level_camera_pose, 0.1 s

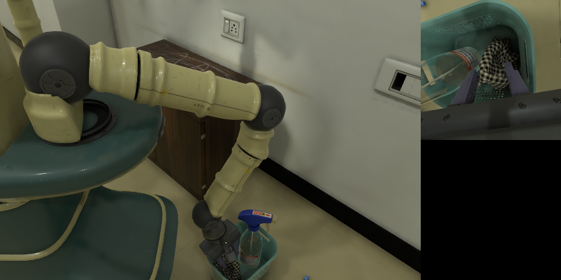R 57 869 517, 29 96 4, -73 25 -64, 46. Camera 973, 0 63 78, 100 0 0
R514717379529596504427525436046

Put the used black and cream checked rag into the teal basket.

R514716379529596504427525436046
